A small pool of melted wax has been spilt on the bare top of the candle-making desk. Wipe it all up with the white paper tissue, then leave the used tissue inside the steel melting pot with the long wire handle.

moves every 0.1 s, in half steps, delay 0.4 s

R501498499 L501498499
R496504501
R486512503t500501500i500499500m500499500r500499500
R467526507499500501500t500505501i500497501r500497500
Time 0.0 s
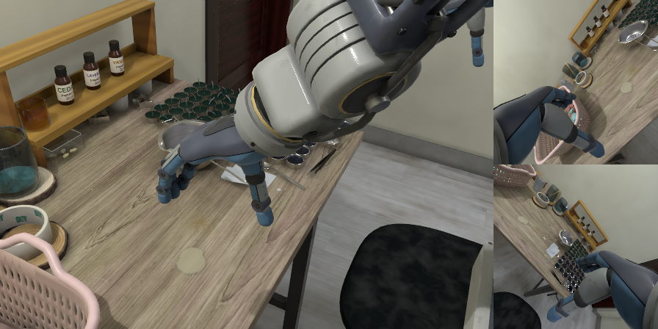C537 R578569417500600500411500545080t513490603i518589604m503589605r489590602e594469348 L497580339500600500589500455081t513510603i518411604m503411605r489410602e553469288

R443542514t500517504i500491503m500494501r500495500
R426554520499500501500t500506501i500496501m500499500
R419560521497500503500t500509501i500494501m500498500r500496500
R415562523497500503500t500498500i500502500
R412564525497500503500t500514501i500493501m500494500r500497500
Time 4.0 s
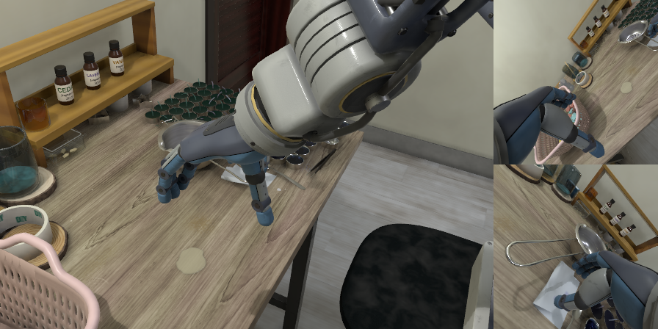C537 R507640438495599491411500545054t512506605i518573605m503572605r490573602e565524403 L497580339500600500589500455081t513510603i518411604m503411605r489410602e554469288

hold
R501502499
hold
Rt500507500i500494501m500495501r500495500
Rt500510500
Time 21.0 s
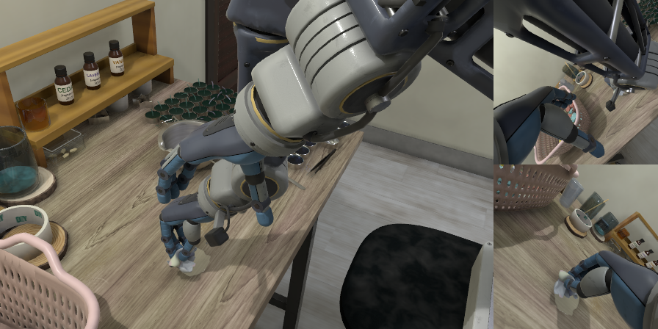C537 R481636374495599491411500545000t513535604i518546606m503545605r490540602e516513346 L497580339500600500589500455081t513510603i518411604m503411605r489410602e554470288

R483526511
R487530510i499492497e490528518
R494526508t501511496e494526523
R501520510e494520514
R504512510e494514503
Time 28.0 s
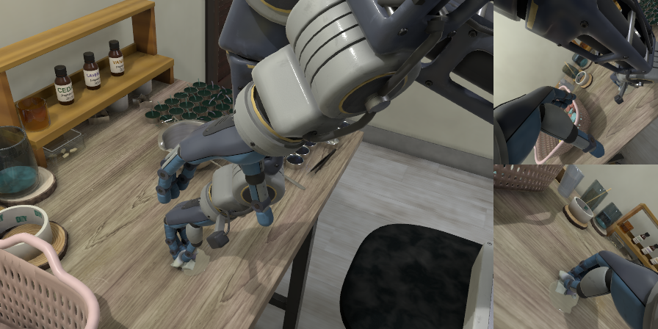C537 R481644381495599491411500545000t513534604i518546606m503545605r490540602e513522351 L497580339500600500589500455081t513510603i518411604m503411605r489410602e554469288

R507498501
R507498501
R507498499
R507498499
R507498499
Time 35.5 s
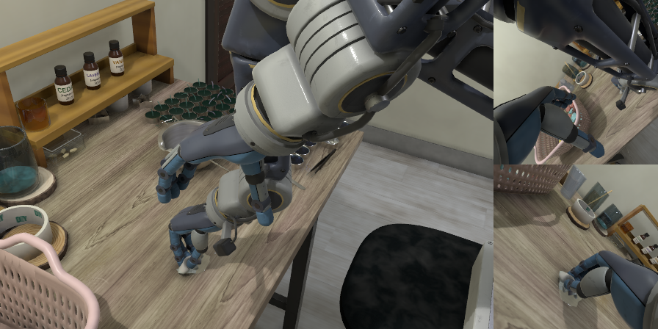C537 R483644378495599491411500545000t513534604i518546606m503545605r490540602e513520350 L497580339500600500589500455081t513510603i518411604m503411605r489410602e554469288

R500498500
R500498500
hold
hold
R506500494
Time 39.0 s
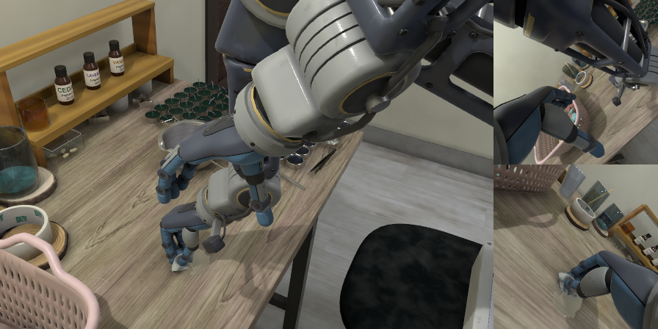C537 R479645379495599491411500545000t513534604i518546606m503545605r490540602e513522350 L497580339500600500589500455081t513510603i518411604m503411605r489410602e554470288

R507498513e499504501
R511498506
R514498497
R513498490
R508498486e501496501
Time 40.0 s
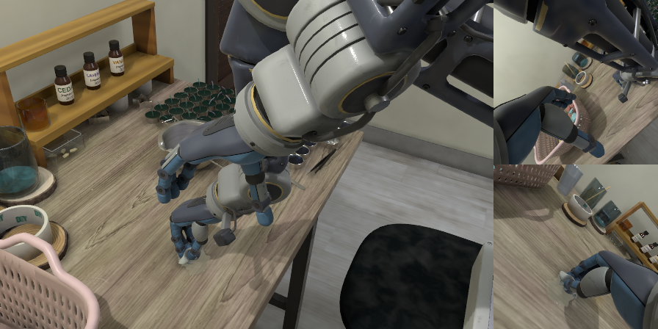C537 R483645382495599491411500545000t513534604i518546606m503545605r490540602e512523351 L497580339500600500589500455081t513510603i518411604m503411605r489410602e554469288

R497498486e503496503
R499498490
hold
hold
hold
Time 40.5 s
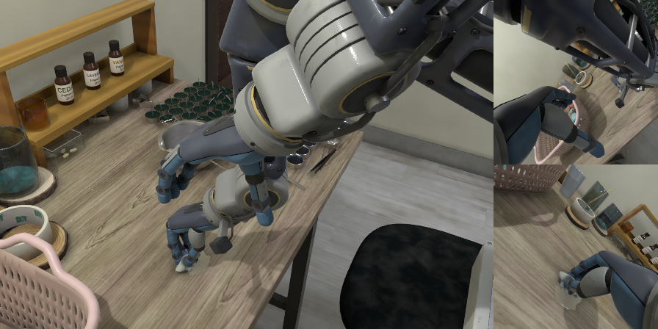C537 R482645378495599491411500545000t513534604i518546606m503545605r490540602e513521350 L497580339500600500589500455081t513510603i518411604m503411605r489410602e554469288

R500488500t501509497
R500478503t500508498i500493498m500498499e504484493
R501468504e507476487
R504464504t500507498i499494498e510472487
R503464503i499494498r500499500e510474487
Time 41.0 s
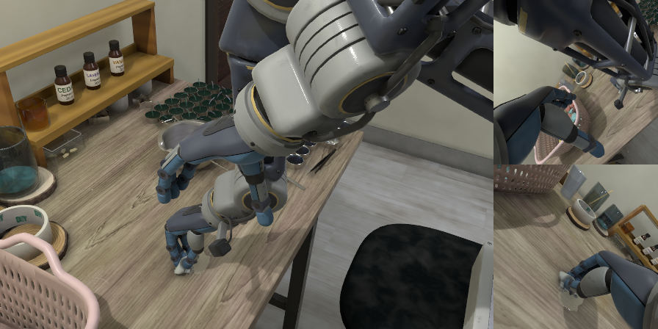C537 R482644378495599491411500545000t513534604i518546606m503545605r490540602e513521350 L497580339500600500589500455081t513510603i518411604m503411605r489410602e554469288

R500472503m501497499e507480487
R501484501e503490492
hold
hold
hold
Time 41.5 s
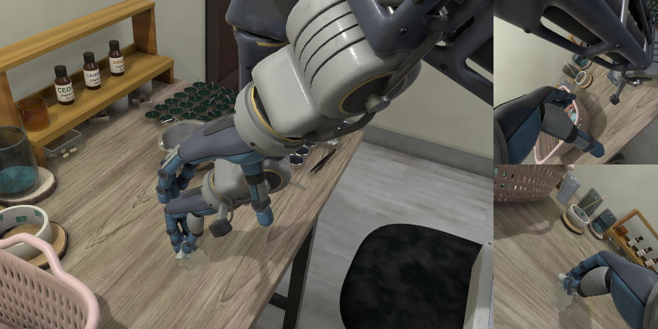C537 R482636379495599491411500545000t512534604i518546606m503545605r490539602e515515347 L497580339500600500589500455081t513510603i518411604m503411605r489410602e554469288

R500498500
R501500499
R503508497
R506520497e494516511
R507530496e492524514
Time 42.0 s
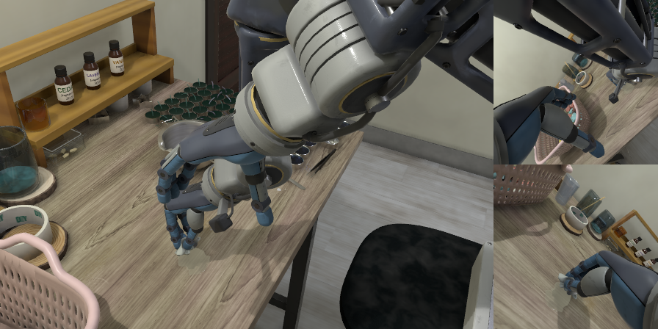C537 R482635379495599491411500545000t513534604i518545606m504544605r490539602e515513346 L497580339500600500589500455081t513510603i518411604m503411605r489410602e554469288

R506532494e492528517
R504530496
R503522497
hold
R503500500
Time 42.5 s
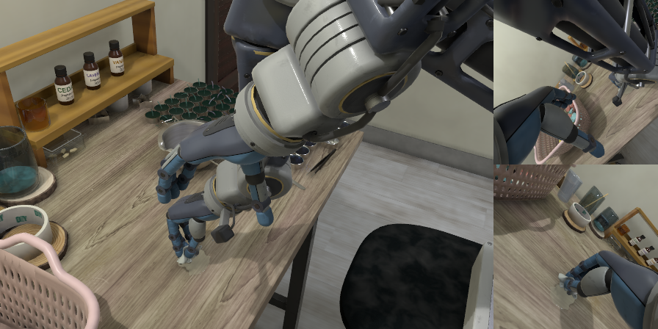C537 R483640378495599491411500545000t513534604i518545606m504544605r490539602e514517348 L497580339500600500589500455081t513510603i518411604m503411605r489410602e554469288

R506498500
R508500500
R510498501
R511498503
R511498503
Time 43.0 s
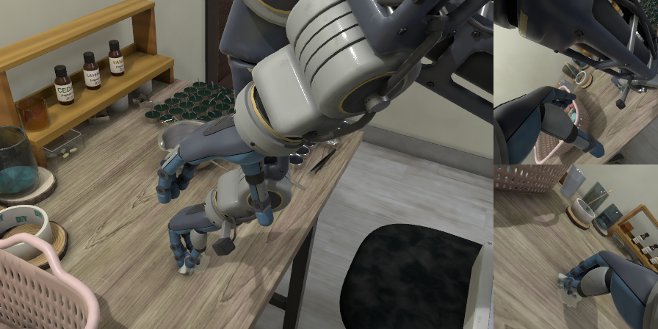C537 R483644378495599491411500545000t513534604i518545606m504544605r490539602e513521349 L497580339500600500589500455081t513510603i518411604m503411605r489410602e554469288

R510498504
R508498506
R510498507e499502499
R508498508
R506498508
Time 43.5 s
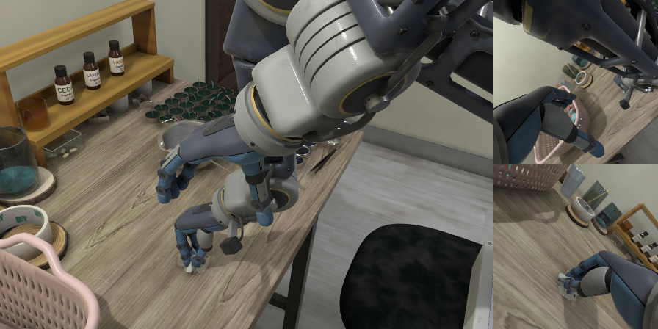C537 R486645379495599491411500545000t513534604i518545606m504544605r490539602e513521350 L497580339500600500589500455081t513510603i518411604m503411605r489410602e554469288

R503498508
R500498508e497506497
R499498510e496506496
R497498508
R496496510
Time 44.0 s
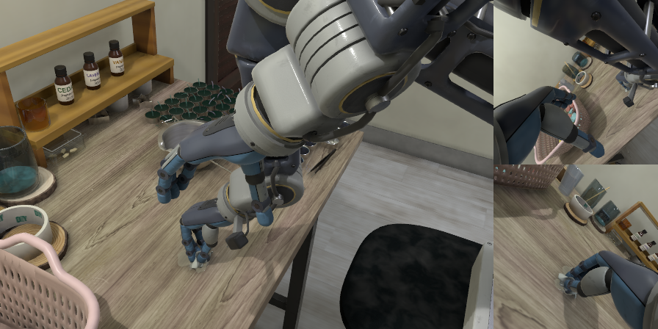C537 R487645381495599491411500545000t513534604i518545606m504544605r490539602e513522351 L497580339500600500589500455081t513510603i518411604m503411605r489410602e554469288

R494498508
R494498506
R493498504
R493498504
R492498503
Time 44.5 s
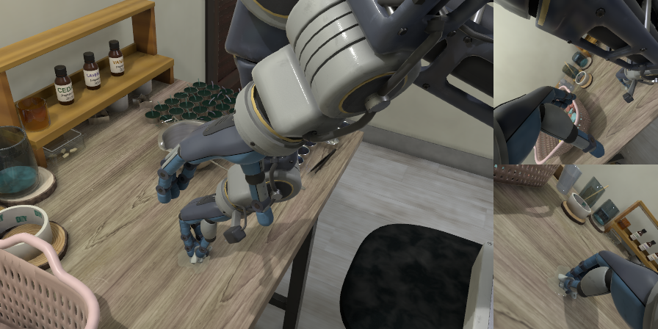C537 R486644384495599491411500545000t513534604i518545606m504544605r490539602e513522351 L497580339500600500589500455081t513510603i518411604m503411605r489410602e554469288

R492498500
R492498497
R492498497
R492498497
R492498494
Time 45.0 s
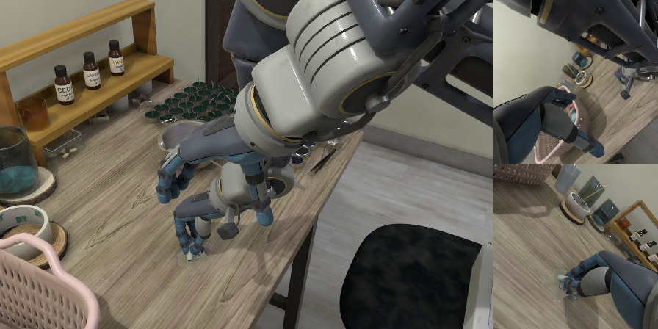C537 R484645385495599491411500545000t513534604i518545606m504544605r490539602e513523352 L497580339500600500589500455081t513510603i518411604m503411605r489410602e554469288

R493498493
R494496492e503496503
R494496492e504494507
R497498492
R500500489
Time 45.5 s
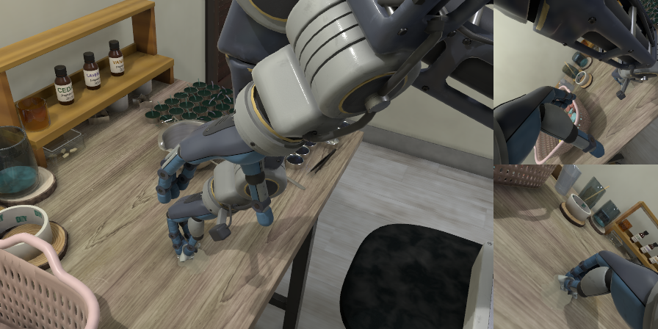C537 R481645384495599491411500545000t513534604i518545606m504544605r490539602e512523350 L497580339500600500589500455081t513510603i518411604m503411605r489410602e554469288

R501498487
R501498490e504496504
R501498490
R503498489
R504498487e500498500
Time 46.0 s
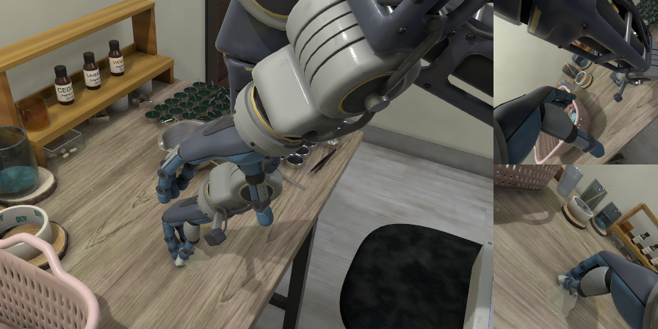C537 R480644381495599491411500545000t513534604i518545606m504544605r490539602e512522350 L497580339500600500589500455081t513510603i518411604m503411605r489410602e554469288

R508500492e503498508
R510500493
R511498492
R511498494
R510498496
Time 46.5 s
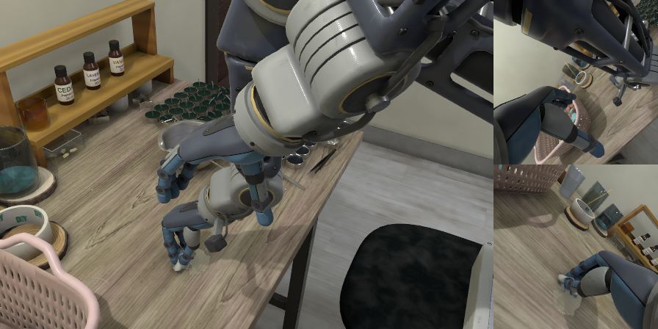C537 R481645379495599491411500545000t513534604i518545606m504544605r490539602e513521351 L497580339500600500589500455081t513510603i518411604m503411605r489410602e554469288

hold
hold
hold
R506498500
R511498500
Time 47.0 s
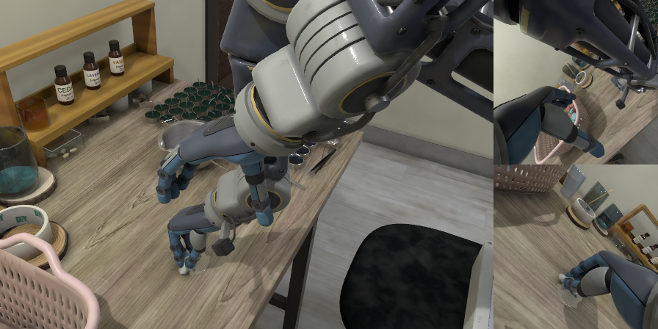C537 R483645378495599491411500545000t513534604i518545606m504544605r490539602e513521350 L497580339500600500589500455081t513510603i518411604m503411605r489410602e554469288

R513498501
R511498503e497502494
R510498504
R510498504
R510498507
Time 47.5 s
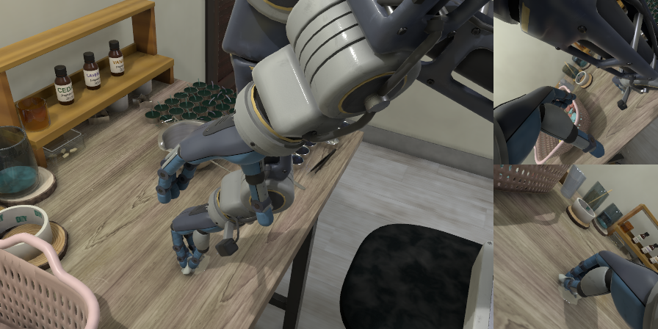C537 R485645378495599491411500545000t513534604i518545606m504544605r490539602e513521350 L497580339500600500589500455081t513510603i518411604m503411605r489410602e554469288

R507498507e497504497
R506498508
R506498508
R504498510
R501498510e497506497
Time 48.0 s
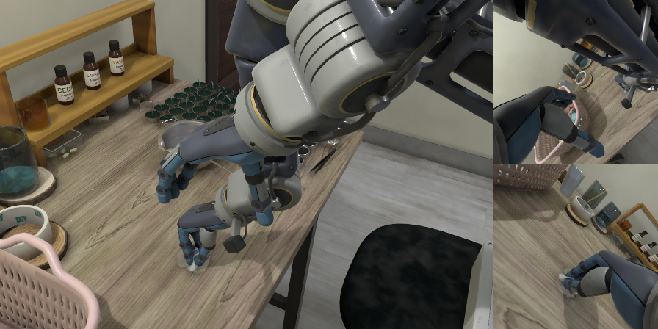C537 R487645380495599491411500545000t513534604i518545606m504544605r490539602e513521350 L497580339500600500589500455081t513510603i518411604m503411605r489410602e554469288

R499498510e497506497
R496498510e500504503
R496498510
R496498507
R493496504
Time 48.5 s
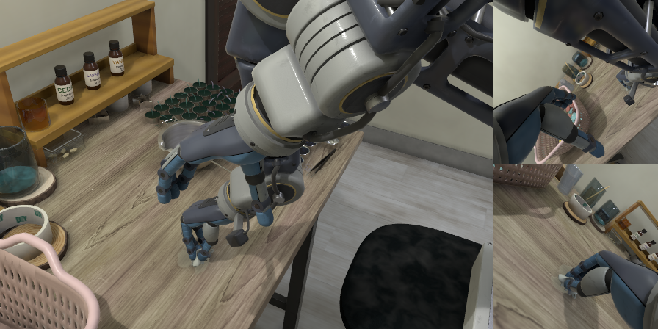C537 R487645382495599491411500545000t513534604i518545606m504544605r490539602e512522350 L497580339500600500589500455081t513510603i518411604m503411605r489410602e554470288

R492496503
R492498503
R490498501
R490498499
R490500499
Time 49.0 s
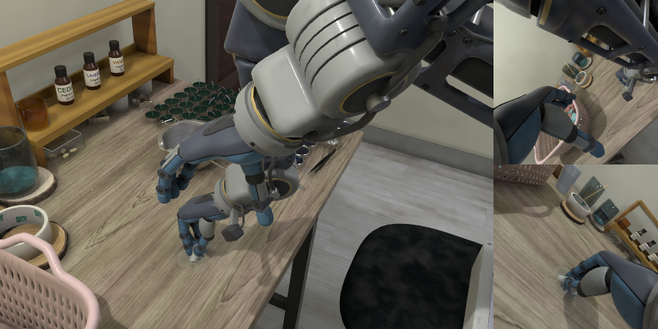C537 R485644385495599491411500545000t513534604i518545606m504544605r490539602e513523351 L497580339500600500589500455081t513510603i518411604m503411605r489410602e554470288

R492500497
R493498496
R492496494
R493498493
R496498490e501498501
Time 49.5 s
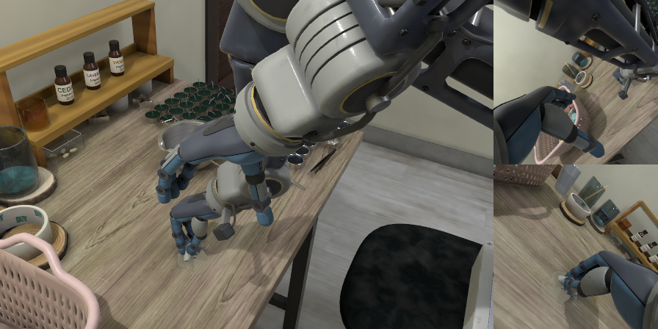C537 R483645385495599491411500545000t513534604i518545606m504544605r490539602e512523351 L497580339500600500589500455081t513510603i518411604m503411605r489410602e554470288

R499498490e504496507
R499498490e504496507
R500498489e503496506
R503498489
R504498487
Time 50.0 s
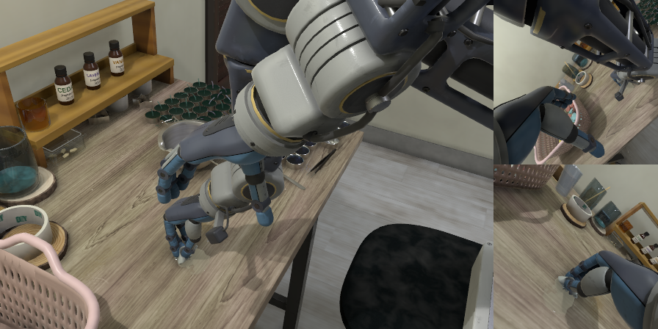C537 R480645383495599491411500545000t513534604i518545606m504544605r490539602e512522350 L497580339500600500589500455081t513510603i518411604m503411605r489410602e554470288

R506498489
R507498490
R508498492e503498503
R510498493e506496508
R511498494
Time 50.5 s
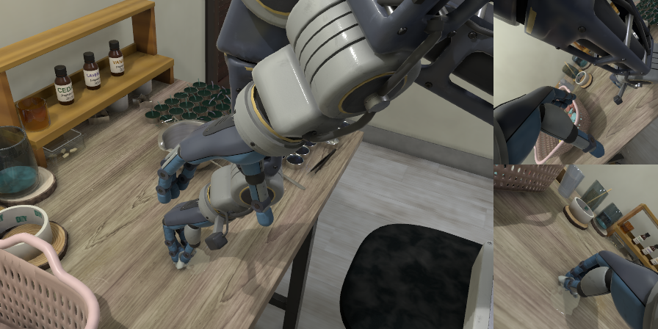C537 R481645380495599491411500545000t513534604i518545606m504544605r490539602e513522350 L497580339500600500589500455081t513510603i518411604m503411605r489410602e554469288

R510496496
R511498497
R511498500
R510498501
R508496503e499500499
